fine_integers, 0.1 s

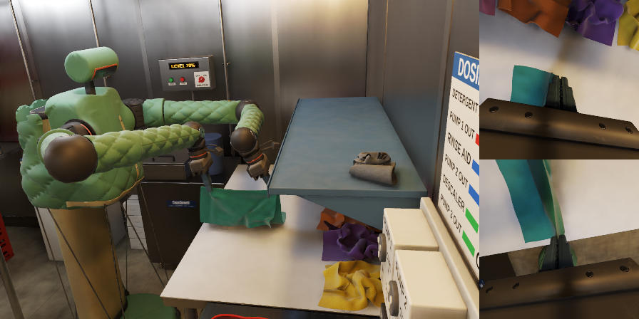R 591 -136 1072, 20 2 -98, 10 -100 0, 2. L 823 -109 1067, 46 5 -89, 9 -100 -1, 2. Base. Camera 1104 -1337 1646, -29 89 -34, 96 28 -8
59090,-13634,107246,-31158,-1519,-3158,229,82290,-10904,106713,-30217,-1378,-7386,216,0,0,0

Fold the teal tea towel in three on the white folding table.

59083,-14980,106111,-31192,-1620,-3088,0,82325,-12193,105727,-30254,-1517,-7160,0,1,-6,-2
